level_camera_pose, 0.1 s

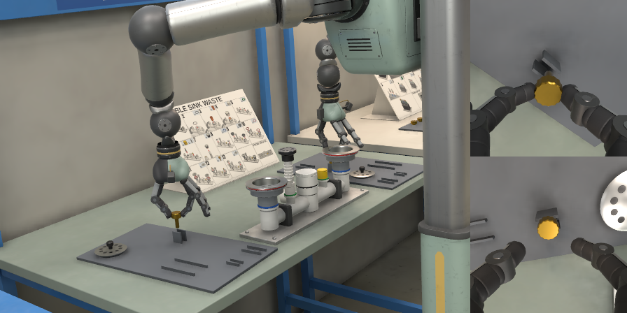R 272 542 2128, 0 100 0, 66 0 -75, 40, tips 0 -30 145, 23 101 131, 0 28 146, -23 99 133. L -201 550 1613, 0 100 0, -100 0 -3, 19, tips 0 19 144, 23 -79 144, 0 -18 146, -23 -79 145. Base. Camera 641, -2 25 97, 100 9 0
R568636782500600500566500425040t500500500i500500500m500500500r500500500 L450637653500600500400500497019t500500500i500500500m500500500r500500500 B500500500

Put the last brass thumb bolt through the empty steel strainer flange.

R568637782500600500566500425040t500501500i500502498r500503497 L450637653500600500400500497004t500486494m500523490
